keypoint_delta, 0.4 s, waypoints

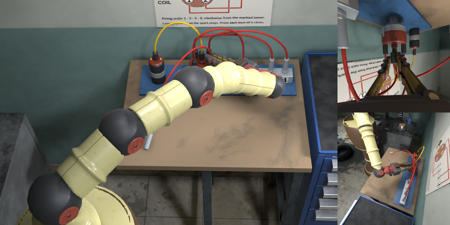R 60 1362 1277, -64 27 72, -75 0 -66, 18. Camera 2455, -6 79 61, 100 7 0

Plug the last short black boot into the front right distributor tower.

R498506501485492489512491513
